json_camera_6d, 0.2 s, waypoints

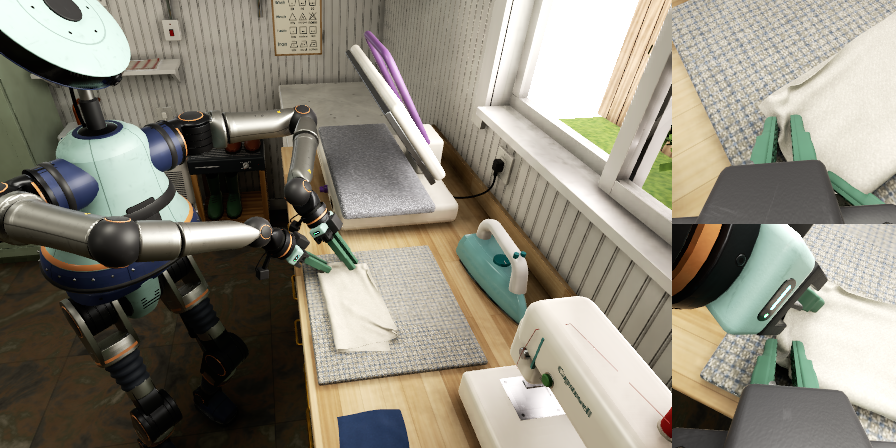R -30 106 1115, 62 39 68, 49 50 -72, 13. L 40 98 1127, 58 77 28, -31 52 -80, 12. Camera 1662, 1 -81 -58
{"right": {"position": [-0.030, 0.106, 1.115], "rotation": [0.616, -0.779, -0.120, 0.486, 0.495, -0.720], "gripper": 0.013}, "left": {"position": [0.040, 0.098, 1.127], "rotation": [0.758, -0.374, -0.534, -0.306, 0.519, -0.798], "gripper": 0.012}}

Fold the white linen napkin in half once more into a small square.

{"right": {"position": [-0.027, 0.112, 1.113], "rotation": [0.626, -0.773, -0.107, 0.483, 0.492, -0.724], "gripper": 0.010}, "left": {"position": [0.040, 0.105, 1.129], "rotation": [0.769, -0.357, -0.530, -0.305, 0.525, -0.795], "gripper": 0.011}}
